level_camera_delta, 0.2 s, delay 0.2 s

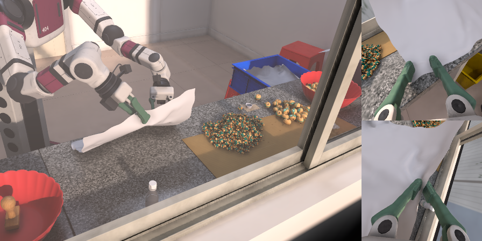R -65 517 772, 67 74 8, 60 -47 -64, 1. L -14 664 1003, 10 41 -91, -99 1 -10, 36. Camera 1433, 4 56 83, 100 -8 0

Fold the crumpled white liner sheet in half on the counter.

R472495518490509491499 L495502494500500501500
